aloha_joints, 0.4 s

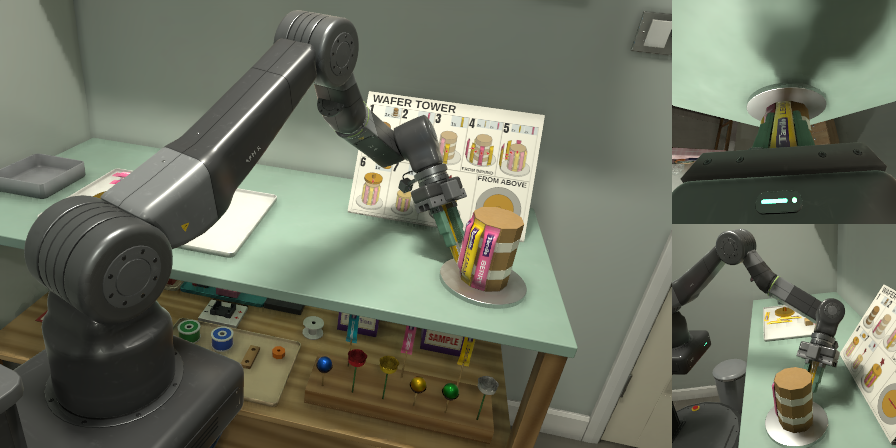R joints 11 69 52 -39 75 -60, 667 -307 64, -28 -57 -77, 90 -43 -1, 25. Torso joints 430. Base. Camera -304 -429 561, 82 33 -46, 41 -91 9
[0.189, 1.208, 0.900, -0.686, 1.315, -1.046, 0.22, 0.430, 0.000, 0.000, 0.000]

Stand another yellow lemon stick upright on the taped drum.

[0.171, 1.181, 0.895, -0.662, 1.334, -1.040, 0.17, 0.430, 0.000, 0.000, 0.000]
